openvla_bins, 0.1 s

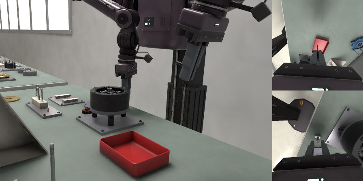R -39 11 952, -4 97 22, -33 20 -92, 23. L 104 -34 487, -23 90 38, -66 14 -74, 5. Base. Camera 293, 4 -97 -22

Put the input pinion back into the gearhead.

128 130 128 128 128 128 61 128 128 128 128 128 128 0 128 128 128
